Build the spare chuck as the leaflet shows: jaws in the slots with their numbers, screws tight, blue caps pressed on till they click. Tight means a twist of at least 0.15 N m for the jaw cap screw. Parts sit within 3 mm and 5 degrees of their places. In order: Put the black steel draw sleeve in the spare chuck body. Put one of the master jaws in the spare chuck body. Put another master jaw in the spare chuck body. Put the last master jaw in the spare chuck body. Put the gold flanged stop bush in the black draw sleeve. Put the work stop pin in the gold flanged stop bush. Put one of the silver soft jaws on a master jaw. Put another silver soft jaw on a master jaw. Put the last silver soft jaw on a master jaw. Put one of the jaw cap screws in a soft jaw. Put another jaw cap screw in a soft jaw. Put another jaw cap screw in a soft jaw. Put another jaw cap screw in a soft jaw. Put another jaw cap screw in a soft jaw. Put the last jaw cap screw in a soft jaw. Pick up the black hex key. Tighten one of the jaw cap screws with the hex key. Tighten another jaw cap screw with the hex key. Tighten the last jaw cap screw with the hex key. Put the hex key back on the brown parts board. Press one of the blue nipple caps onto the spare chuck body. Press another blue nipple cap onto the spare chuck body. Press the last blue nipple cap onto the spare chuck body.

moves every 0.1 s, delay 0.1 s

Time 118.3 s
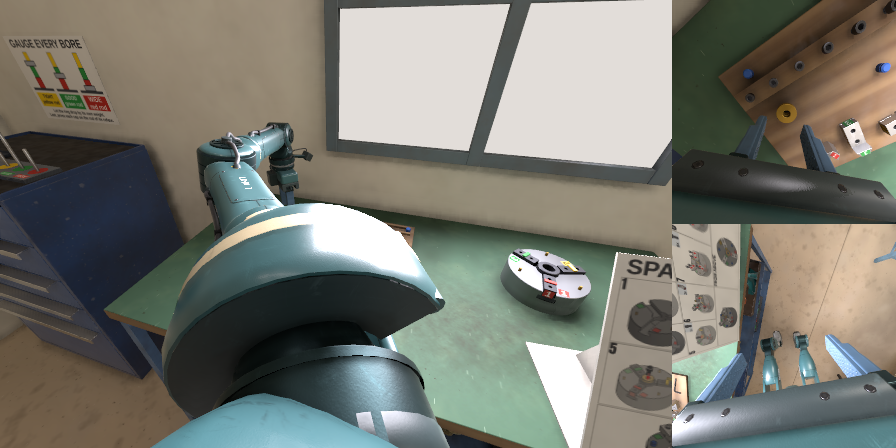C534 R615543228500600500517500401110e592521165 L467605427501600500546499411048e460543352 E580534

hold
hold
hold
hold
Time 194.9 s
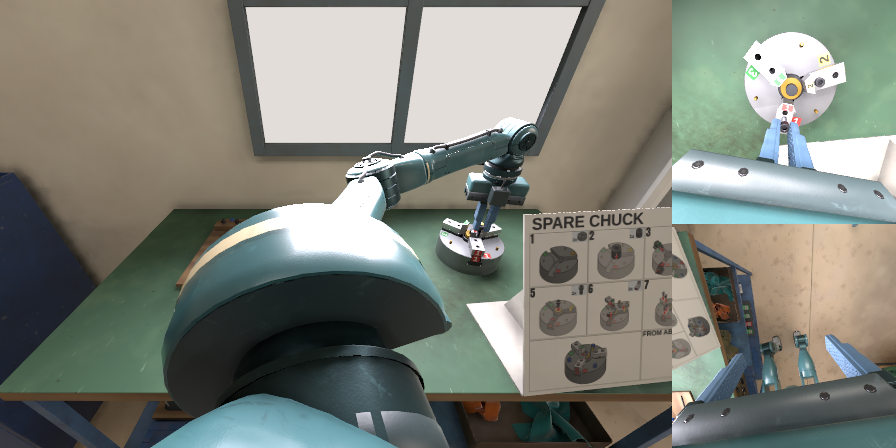C534 R615543228500600500517500401110e591521165 L589594381499600499597500476012e519554358 E580534

hold
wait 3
L501500501
L502501501500500499500
L502502501
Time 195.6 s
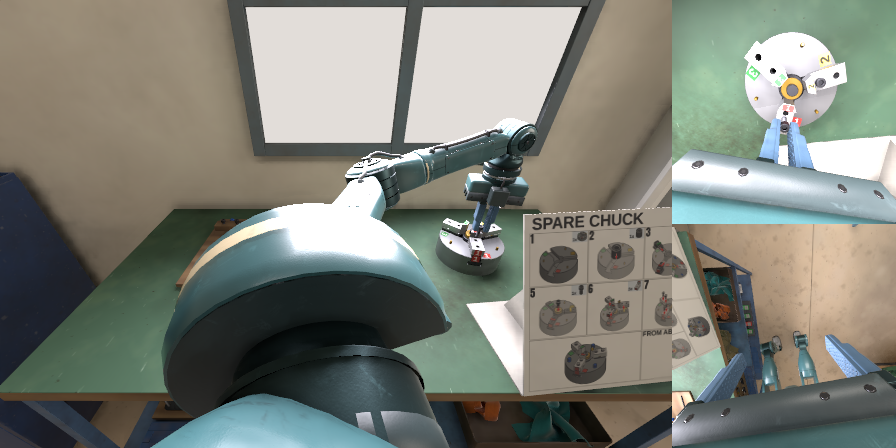C534 R615543228500600500517500401110e591521165 L589594381500600499597500476012e519554358 E580534

L500503500
L500506500
L500508500
L500509500
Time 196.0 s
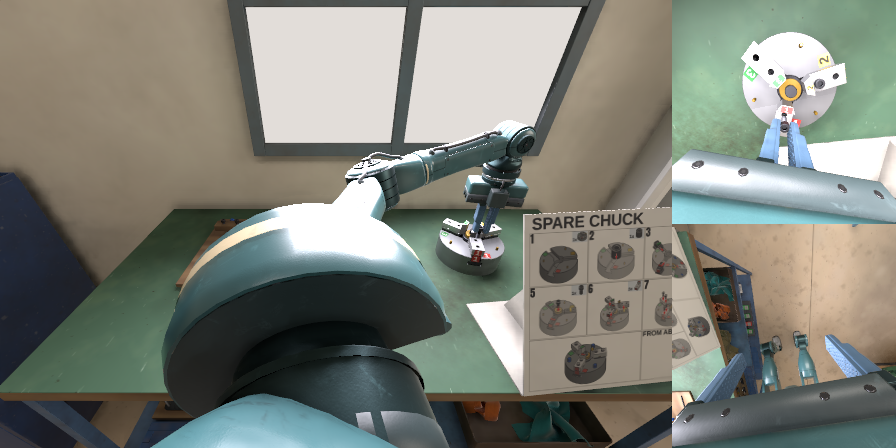C534 R615543228500600500517500401110e591521165 L590596381500600499597500476012e519554358 E580534

L500509500
L500509500
L500509500
L500507500
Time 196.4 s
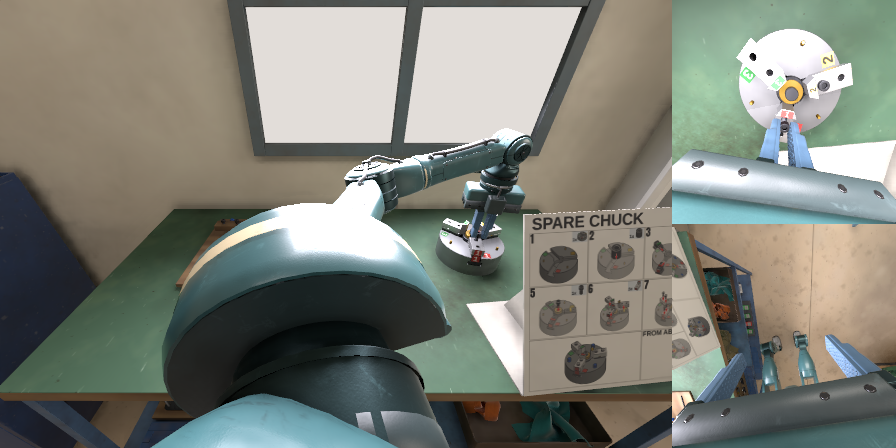C534 R615543228500600500517500401110e591521165 L589601381500600499597500476012e518556358 E580534

L500505500
L500503500
hold
hold
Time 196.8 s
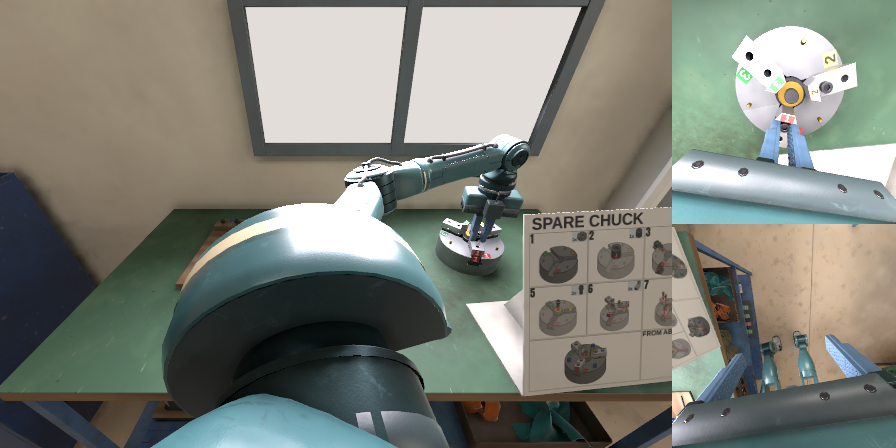C534 R615543228500600500517500401110e591521165 L590602381501600499597499476012e518556358 E580534

L499501500499500500514
hold
hold
hold
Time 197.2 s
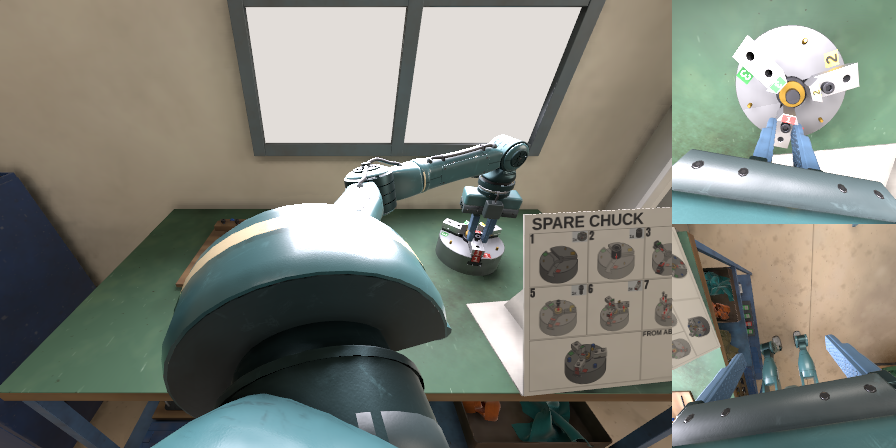C534 R615543228500600500517500401110e591521165 L589603381501600499597499476026e518556358 E580534

L500495500
L500488500
L498476500
L493462501
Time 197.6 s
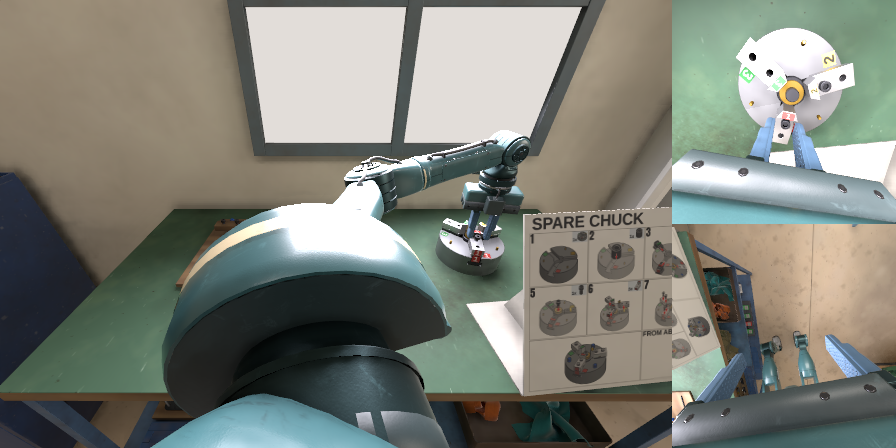C534 R615543228500600500517500401110e591521165 L589597381501600499597499476026e518555358 E580534

L479464506501499500500
L460482512500498500500
L447498515500497500500
L443506516500497501500
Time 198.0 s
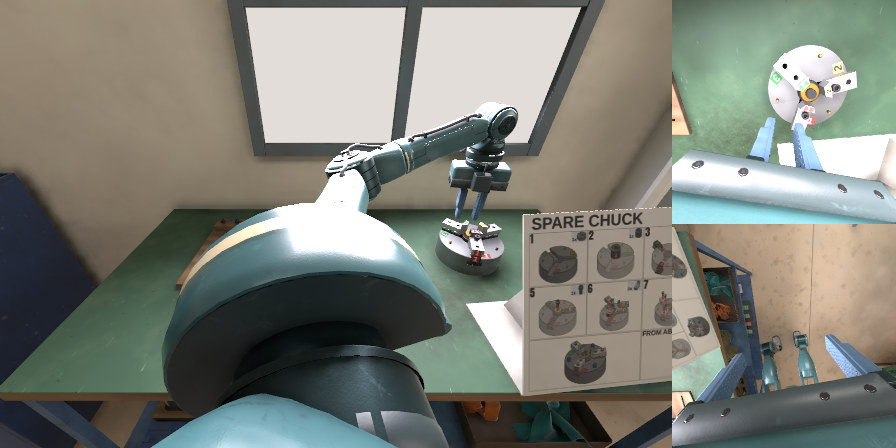C534 R615543228500600500517500401110e591521165 L571588386501600500598499479026e504550361 E580534

L443508515500498501500
L443508515499498500500
L443508515499498500500
L443508516500498500500e456473488
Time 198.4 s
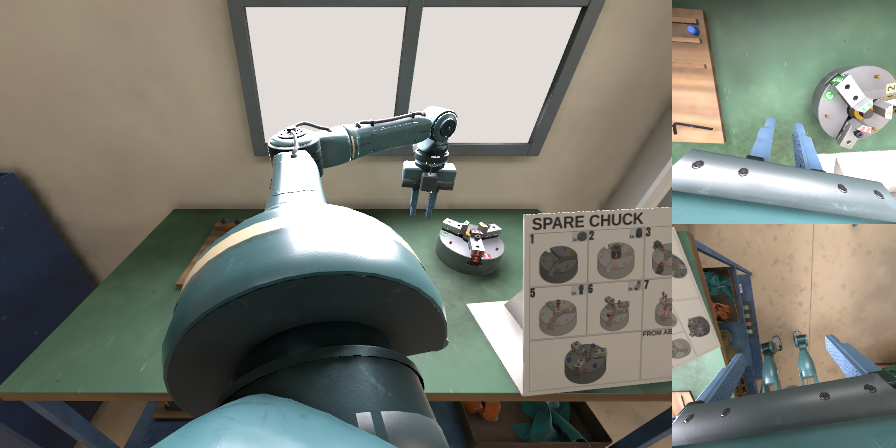C534 R615543228500600500517500401110e591521165 L549591393501600499598499482026e480538360 E580534

L443508516500497501500e461479486
L443509516500497500500
L443509516500498500500
L443508516500498501500
